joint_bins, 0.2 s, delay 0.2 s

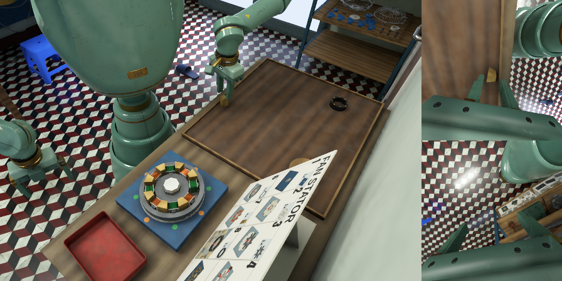R joints 66 70 -124 118 -154 54 55, 234 -347 764, 0 0 -100, -5 100 0, 108. L joints 48 67 -84 141 79 -97 27, 241 249 888, 0 0 -100, -98 -19 0, 34. Torso joints 385. Base. Camera 863 -155 1491, -57 33 -75, 48 88 1

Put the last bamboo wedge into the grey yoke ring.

128 128 128 128 128 128 128 250 126 127 127 126 125 130 127 78 128 128 128 128
